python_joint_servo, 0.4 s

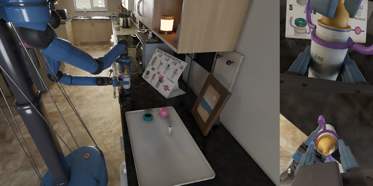R joints -43 44 63 0 -100 0, 531 209 152, 9 8 -99, 68 -73 0, 50. L joints 6 -16 92 122 -16 56, 535 209 62, 99 -14 -10, -14 -99 0, 60. Torso joints 806. Base. Camera 231 -937 682, 29 80 -53, 94 -34 1
right.servo_j([-0.756, 0.761, 1.100, -0.002, -1.739, 0.001])
right.gripper.move(0.050)
left.servo_j([0.098, -0.275, 1.600, 2.123, -0.278, 0.977])
left.gripper.move(0.060)
torso.move(0.806)
base.move(0.000, 0.000, 0.000)

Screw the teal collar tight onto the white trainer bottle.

right.servo_j([-0.684, 0.641, 1.457, 0.008, -1.882, -0.131])
left.servo_j([0.097, -0.275, 1.599, 2.127, -0.277, 0.973])
left.gripper.move(0.051)
